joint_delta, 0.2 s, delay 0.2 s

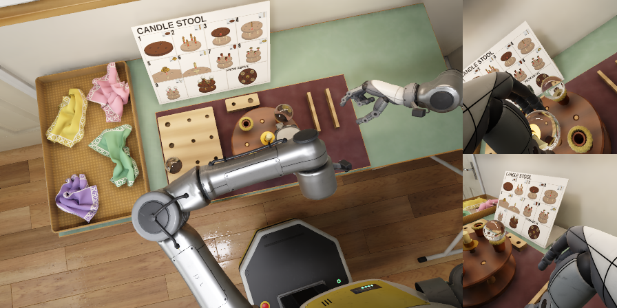R joints 48 76 -50 99 -67 43 -169, 589 -220 202, -20 54 -82, 94 34 0, 35, tips 13 16 134, 17 86 136, 7 47 80, -11 43 71. L joints 85 41 -59 114 -120 100 -95, 538 12 245, -1 0 -100, -100 -1 1, 51, tips 13 -15 134, 26 -82 135, 7 -83 135, -11 -47 60. Torso joints 683. Base. Camera 423 217 1087, 17 -6 -98, -30 -95 0

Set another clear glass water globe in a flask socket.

R500500500501500500501500t500500500i500500500m500500500r500500500 L511456486478483505521485t501485498i499507499m500508498r500500500 B500500500
